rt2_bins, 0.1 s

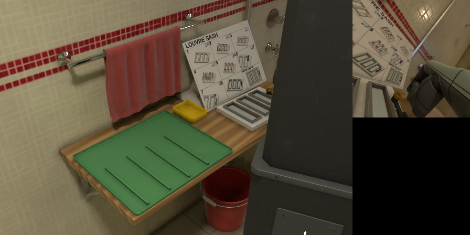R 725 192 75, 57 30 -77, 67 37 64, 0, tips 27 53 102, 22 65 151, 8 52 94, -13 48 80. Base. Camera -752 54 832, 77 32 -55, 38 -93 0

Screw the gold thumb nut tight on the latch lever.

0 128 128 128 128 128 128 109 126 102 135 131 143 126 129 154 144 128 128 128 128 128 128
